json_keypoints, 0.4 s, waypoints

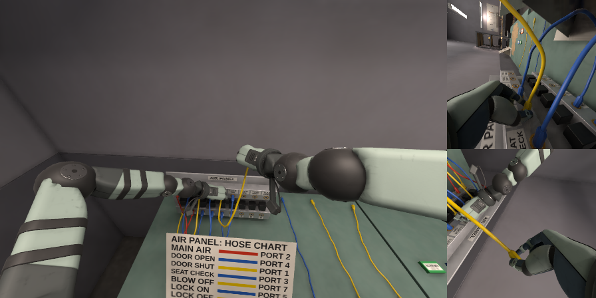R 501 -35 1301, 73 -19 -66, 37 92 14, 2, tips 14 29 104, 14 51 105, 6 38 52, -9 37 47. L 560 67 1036, 53 -10 -84, 1 99 -11, 3, tips 12 -30 105, 13 -53 106, 6 -38 53, -9 -36 47. Base. Camera 143 10 1597, 81 9 -58, 11 -99 0
{"right": {"points": [413.4, -11.9, 1380.5, 496.5, -45.0, 1299.7, 504.7, -24.4, 1302.8], "thumb": [13.8, 29.4, 104.4], "index": [13.8, 50.7, 105.2], "middle": [5.8, 38.0, 52.2], "ring": [-8.5, 36.6, 47.0]}, "left": {"points": [496.3, 78.3, 1136.7, 559.7, 78.1, 1034.2, 559.5, 55.1, 1036.8], "thumb": [11.7, -29.6, 104.7], "index": [13.0, -52.6, 105.6], "middle": [5.9, -38.1, 52.5], "ring": [-9.1, -35.9, 46.7]}, "base": [0.0, 0.0, 0.000]}

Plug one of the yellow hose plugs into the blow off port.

{"right": {"points": [413.4, -12.1, 1380.5, 496.9, -44.1, 1299.8, 504.3, -25.7, 1302.7], "thumb": [15.0, 39.5, 101.4], "index": [15.1, 40.6, 101.9], "middle": [5.8, 37.5, 52.5], "ring": [-8.5, 36.2, 46.9]}, "left": {"points": [496.1, 78.3, 1136.7, 559.7, 85.5, 1033.5, 559.3, 47.6, 1037.6], "thumb": [12.2, -18.5, 104.8], "index": [12.4, -62.2, 105.3], "middle": [5.9, -37.6, 57.1], "ring": [-8.6, -34.4, 51.2]}, "base": [0.1, -0.3, 0.000]}
